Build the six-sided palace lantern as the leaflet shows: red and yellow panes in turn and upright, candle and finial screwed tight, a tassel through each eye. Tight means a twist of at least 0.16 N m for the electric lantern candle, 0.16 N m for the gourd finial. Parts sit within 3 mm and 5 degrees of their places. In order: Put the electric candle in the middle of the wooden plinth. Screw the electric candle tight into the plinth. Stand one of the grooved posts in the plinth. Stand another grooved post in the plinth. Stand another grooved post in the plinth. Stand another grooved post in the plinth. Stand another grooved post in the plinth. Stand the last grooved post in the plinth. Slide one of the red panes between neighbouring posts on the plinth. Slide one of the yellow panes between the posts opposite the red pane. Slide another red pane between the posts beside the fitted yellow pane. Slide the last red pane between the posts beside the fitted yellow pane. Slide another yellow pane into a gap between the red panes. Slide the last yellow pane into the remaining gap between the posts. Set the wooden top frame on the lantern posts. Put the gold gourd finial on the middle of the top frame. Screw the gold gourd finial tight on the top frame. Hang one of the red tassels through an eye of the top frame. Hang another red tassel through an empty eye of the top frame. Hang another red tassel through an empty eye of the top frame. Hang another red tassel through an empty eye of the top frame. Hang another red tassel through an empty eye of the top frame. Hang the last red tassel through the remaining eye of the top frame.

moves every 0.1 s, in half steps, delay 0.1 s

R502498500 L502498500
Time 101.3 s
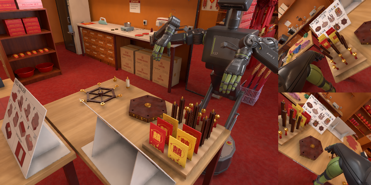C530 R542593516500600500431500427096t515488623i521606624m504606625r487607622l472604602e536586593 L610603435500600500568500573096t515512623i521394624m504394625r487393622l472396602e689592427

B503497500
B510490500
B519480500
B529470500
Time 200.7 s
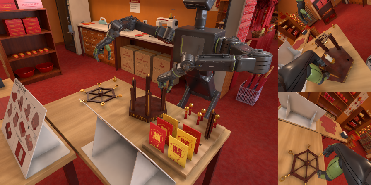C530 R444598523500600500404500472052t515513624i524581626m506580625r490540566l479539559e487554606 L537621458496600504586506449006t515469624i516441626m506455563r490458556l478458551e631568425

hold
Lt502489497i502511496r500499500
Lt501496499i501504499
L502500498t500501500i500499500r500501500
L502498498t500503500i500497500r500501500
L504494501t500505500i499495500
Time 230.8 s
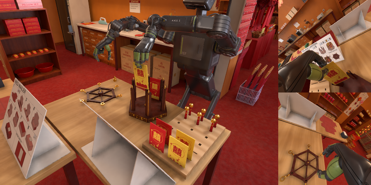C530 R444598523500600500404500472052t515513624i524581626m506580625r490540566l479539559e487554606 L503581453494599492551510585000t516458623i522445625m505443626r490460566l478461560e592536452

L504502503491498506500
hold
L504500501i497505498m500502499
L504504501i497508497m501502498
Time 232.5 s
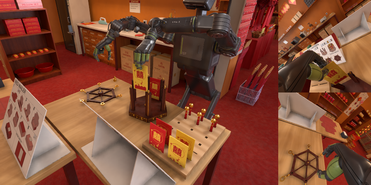C530 R444598523500600500404500472052t515513624i524581626m506580625r490540566l479539559e487554605 L503582453491599488550515585000t516458623i522445625m504445626r490460566l478461560e592535453

hold
hold
hold
hold
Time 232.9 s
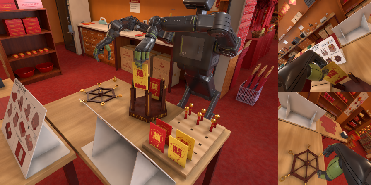C530 R444598523500600500404500472052t515513624i524581626m506580625r490540566l479539559e487554605 L503581453491599488550515585000t516458623i522445625m504445626r490460566l478461560e592535453

hold
hold
hold
L504500501498500502500
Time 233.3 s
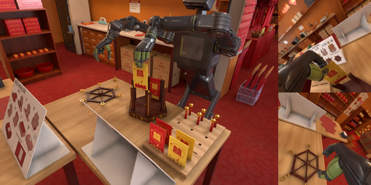C530 R444598523500600500404500472052t515513624i524581626m506580625r490540566l479539559e487554605 L503581453491599488550515585000t516458623i522445625m504445626r490460566l478461560e592535453

L506504501491506504500
L508506502489510506500
L506502501493506505500
L504500501
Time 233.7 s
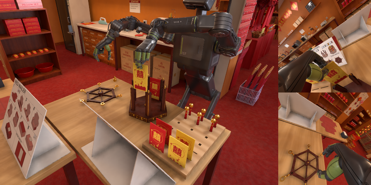C530 R444598523500600500404500472052t515513624i524581626m506580625r490540566l479539559e487554605 L504582453487598483553522582000t516458623i522445625m504445626r490460566l478461560e594535452

L502502500
L502506500
L504508501
L504508501
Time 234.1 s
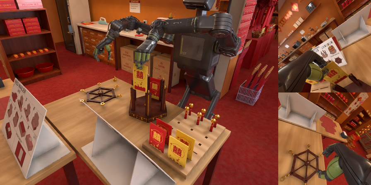C530 R444598523500600500404500472052t515513624i524581626m506580625r490540566l479539559e487554605 L503583453487598482553522582000t516458623i522445625m504445626r490460566l478461560e594535452

L504508501
L504506501
hold
hold
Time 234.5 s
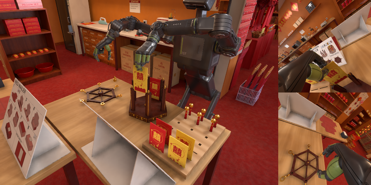C530 R444598523500600500404500472052t515513624i524581626m506580625r490540566l479539559e487554605 L504585453487598482553522582000t516458623i522445625m504445626r490460566l478461560e593536451

L502524500
L502552500498500500500e486518497
L502568500e484524497
L502570500498500502500e485530495
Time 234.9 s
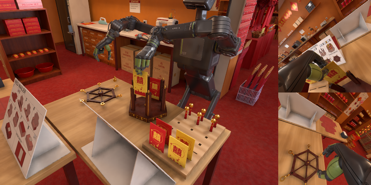C530 R444598523500600500404500472052t515513624i524581626m506580625r490540566l479539559e487554605 L503592453488598481553522582000t516458623i522445625m504445626r490460566l478461560e592538451

L504576501e483536495
L504574501
L504574499
L504570499
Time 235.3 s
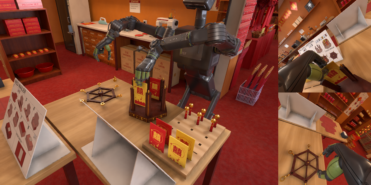C530 R444598523500600500404500472052t515513624i524581626m506580625r490540566l479539559e487554605 L503609453487597481553523582000t516458623i522445625m504445626r490460566l478461560e589545449

L504560501
L502544500e487522504
L502522500
L504504501
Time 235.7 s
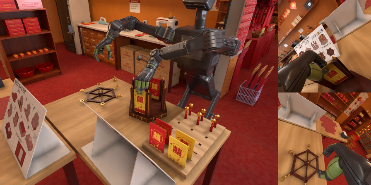C530 R444598523500600500404500472052t515513624i524581626m506580625r490540566l479539559e487554606 L503621453487597480552523582000t516458623i522445625m504445626r490460566l478461560e586552449

hold
hold
L502502498t501488495i499503499m500501500
Lt500496499i500501500m500501500
Lt500501500i500499500m500499500
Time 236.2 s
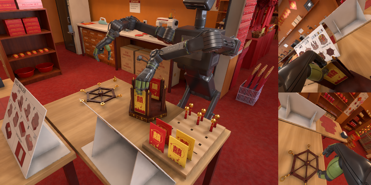C530 R444598523500600500404500472052t515513624i524581626m506580625r490540566l479539559e487554605 L503621453487597480552523582000t516458623i522444626m504444626r490460566l478461560e586552449

L502494500t500504500i500498499m500498499
L502470498t500506500i500496499m499496499
L503444496t499513500i500490499m500490499
L508432491t499512501i501492500m501492500
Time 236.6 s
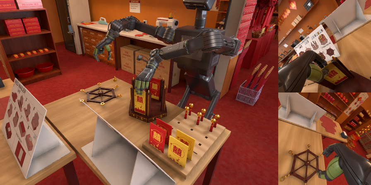C530 R444599523500600500404500472052t515513624i524581626m506580625r490540566l479539559e487554605 L503617452487597481552523582007t516463623i522440625m504440626r490460566l478461560e587550449

L514436480502502498500t499508501m502495500e526466493
L523454458505504497500
L531474435505506495500
L542494411507508493500m501500500
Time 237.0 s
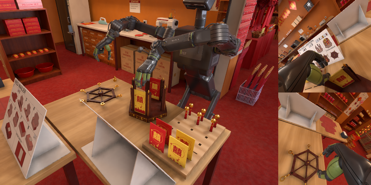C530 R444598524500600500404500472052t515513624i524581626m506580625r490540566l479539559e487554605 L506606446488598483554521581024t515473624i523433625m505434625r490460566l478461560e595545444

L549504396510510492500i501500500e573512451
L555516389510512492500e570518455
L554520390510512492500e567524460
L554526390509510494500e560532465
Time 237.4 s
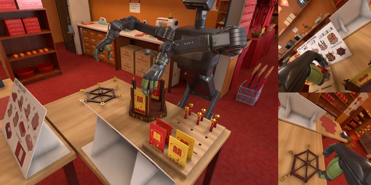C530 R444598523500600500404500472052t515513624i524581626m506580625r490540566l479539559e487554606 L516608424493599490562512578024t515473624i524434625m506434625r490460566l478461560e611548434

L552530394509510494500e551534471
L548534401509510494500e539536477
L541536414509508496500e528536483
L531546439505506497500e514536489
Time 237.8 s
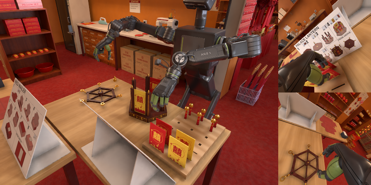C530 R444598523500600500404500472052t515513624i524581626m506580625r490540566l479539559e487554606 L527615403498600498568503574024t515473624i524434625m506434625r490460566l478461560e620556429

L520550463502504498500e504532493
L511550484
L505540495
L502524500
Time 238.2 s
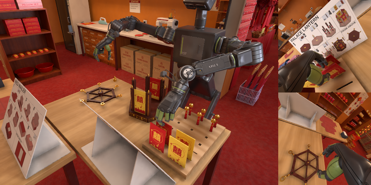C530 R444598523500600500404500472052t515513624i524581626m506580625r490540566l479539559e487554606 L530626395499600500569501572024t515473624i524434625m506434625r490460566l478461560e621562428

hold
hold
L504498503
Lt501493500i497507500m498507500
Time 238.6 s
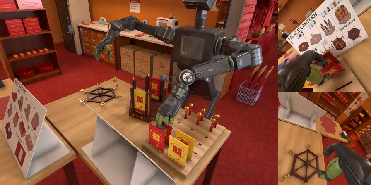C530 R444598523500600500404500472052t515513624i524581626m506580625r490540566l479539559e487554606 L530628395499600500569501572024t515473624i524434625m506434625r490460566l478461560e621562428

Lt502484499m497508501
Li498507500m498509500
Li499508499m500507499
Li500508499
